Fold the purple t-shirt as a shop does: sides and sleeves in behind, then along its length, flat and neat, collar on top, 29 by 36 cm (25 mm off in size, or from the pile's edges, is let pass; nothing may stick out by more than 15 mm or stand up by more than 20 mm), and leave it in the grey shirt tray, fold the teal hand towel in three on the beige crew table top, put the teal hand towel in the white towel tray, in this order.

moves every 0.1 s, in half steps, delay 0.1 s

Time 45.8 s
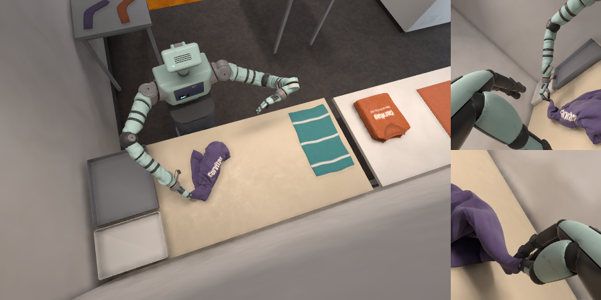C570 R454842296519597483572475436000t510543600i519546605m503544603e384763358 L565770409460586470569550552080t513510603i518411604m503410605e580794480

R465546509500506500500
R478528505
hold
hold
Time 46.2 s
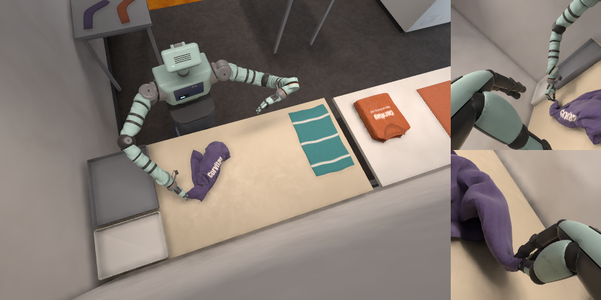C570 R450847297519597483571475434000t510543600i519546605m503544603e379770359 L565770409460587470569550552080t513510603i518411604m503410605e580794480

hold
hold
R497498503
L476500494502496499500t500499500i500501500m500501500
L443508480506490495500e493520482
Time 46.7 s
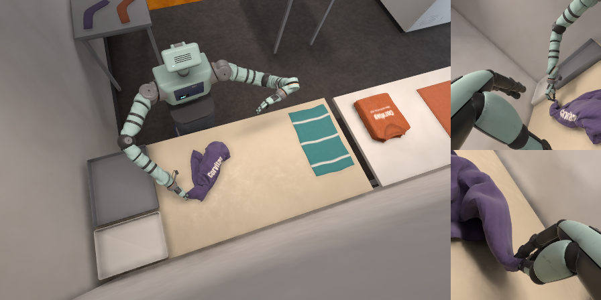C570 R450847297519597483571475434000t510543600i519546605m503544603e379770359 L563770409461587470568550554080t513510603i518411604m503411605e580794480

L421514473508484493500t500497501i500502501m500502500
L416516469508482493500t500499500i500501500
L417518471508484493500t500499501i500502501m500502500
L418518472508484493500e495508473
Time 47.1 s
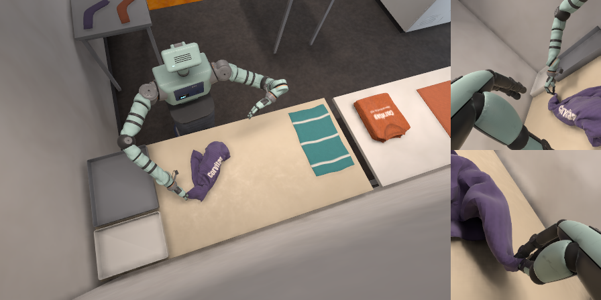C570 R450847297519597483571475434000t510543600i519546605m503544603e379770359 L546775401469591472564542565080t513508604i518413605m503413605e578798476

L421520473508484493500t500498500m500502500e495506467
L421522473508484493500i500501500e496500464
L423524474508482493500t500499500e496494461
L424524476508482493500t500491502i500505501m500503500e496490459
